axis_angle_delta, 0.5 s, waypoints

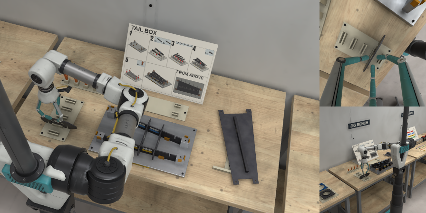R 395 191 81, 0 -1 -100, -100 0 0, 29, tips 0 -21 199, 18 10 200, -18 11 200. Base. Camera -379 -410 1446, 57 11 -81, 27 -96 6

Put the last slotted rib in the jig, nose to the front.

position: 0.2 0.3 -3.3; rotation: 0.80 0.24 0.55 0.8; gripper: 2.9; thumb: 0.0 0.0 0.0; index: 0.0 0.0 0.0; middle: 0.0 0.0 0.0
base: 0.0 0.0 0.0
